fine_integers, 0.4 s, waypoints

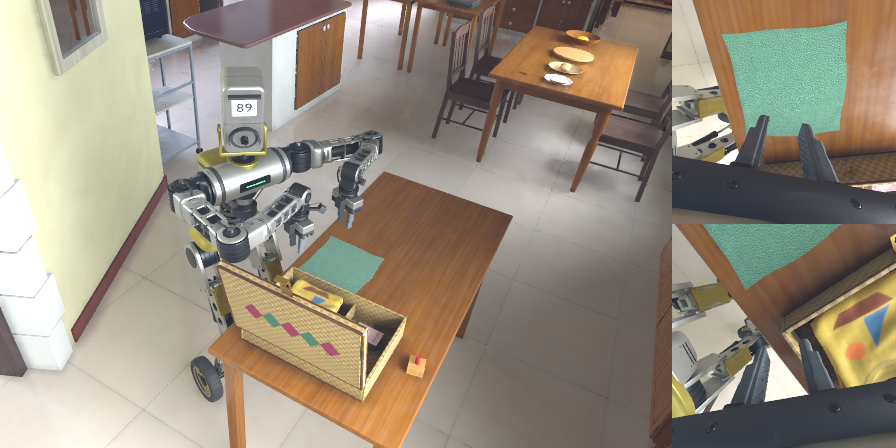R 277 50 184, 0 0 -100, 100 0 0, 34. L 276 265 192, 0 0 -100, 100 0 0, 34. Base. Camera 1317 -787 1287, -57 56 -60, 65 76 8
27703,5036,18434,-22243,-22167,72,3355,27562,26528,19210,22167,22246,-43,3352,0,0,0

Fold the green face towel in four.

27623,5096,18434,-22245,-22167,59,3355,27517,26504,19219,22191,22235,-58,3352,1,1,2189
